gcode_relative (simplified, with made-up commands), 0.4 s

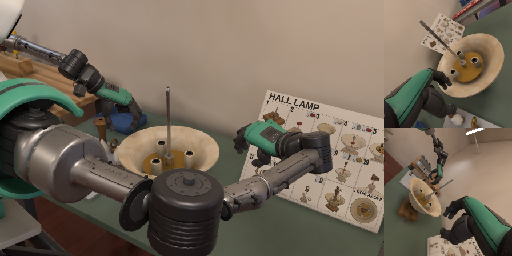R 490 -340 992, 34 47 -81, 0 86 50, 28, tips 15 25 124, 24 68 125, 6 69 125, -10 40 66, -21 39 60. L 435 62 937, 10 3 -99, -79 61 -6, 42, tips 15 -18 125, 24 -75 125, 6 -75 126, -10 -41 65, -22 -40 58. Base. Camera -200 -813 1504, 64 61 -47, 69 -72 1

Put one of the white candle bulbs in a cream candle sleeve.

T1 G91 G1 X0.0 Y0.0 Z0.0 A0.0 B0.0 C0.0 S28.5
T2 G91 G1 X24.9 Y62.4 Z-55.0 A8.9 B6.4 C7.5 S41.8
T2 M100 (little) 0.6 1.2 1.9
